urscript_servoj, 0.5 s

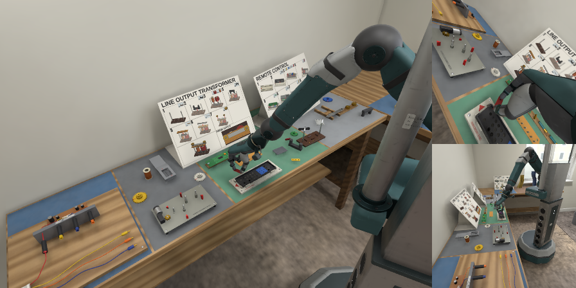R joints -89 43 105 -5 6, 52 597 87, -6 1 -100, 10 99 0, 9, tips 15 30 124, 15 63 126, 7 44 66. Torso joints 646. Base. Camera -621 279 785, 68 41 -61, 47 -88 -6
servoj([-1.5525, 0.7507, 1.8258, -0.0869, 0.1058])
rq_move(232)
set_thumb([0.015, 0.030, 0.124])
set_index([0.015, 0.063, 0.126])
set_middle([0.007, 0.044, 0.066])
set_torso([0.646])
set_base([0.000, 0.000, 0.0000])

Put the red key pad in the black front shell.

servoj([-1.5489, 0.7516, 1.8249, -0.0867, 0.1038])
rq_move(255)
set_thumb([0.016, 0.035, 0.123])
set_index([0.016, 0.058, 0.124])
set_base([-0.120, 0.011, -0.1927])
